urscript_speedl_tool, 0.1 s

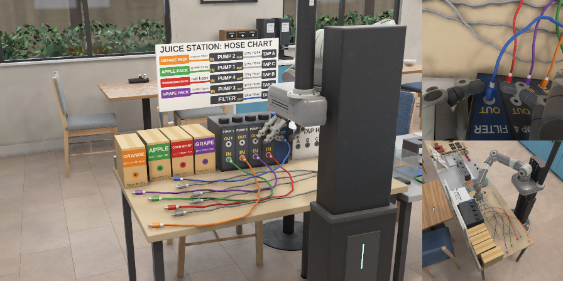R 311 582 1916, -11 99 0, -91 -10 -40, 28, tips 0 -28 158, 30 122 160, 0 24 160, -30 123 158. Base. Camera 1508, -1 29 96, 100 2 0

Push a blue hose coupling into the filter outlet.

speedl(in_tool([0.002, 0.000, 0.019, -0.09, -0.01, -0.18]), a=5)
rq_move(210)
set_thumb([0.000, 0.000, 0.000])
set_index([0.000, 0.010, -0.010])
set_middle([0.000, 0.000, 0.000])
set_ring([0.000, 0.000, 0.000])
set_base([0.000, 0.000, 0.00])
